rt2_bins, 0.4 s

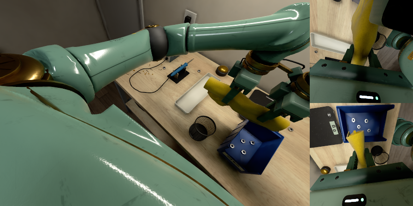R 434 -136 197, -5 1 -100, -100 0 5, 22. L 435 -20 200, -9 0 -100, -100 0 9, 41. Base. Head 38 60. Camera 98 41 543, 39 31 -87, 61 -79 0

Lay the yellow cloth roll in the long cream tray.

0 128 128 128 128 128 128 212 128 128 128 128 128 128 169 128 128 135 128 128
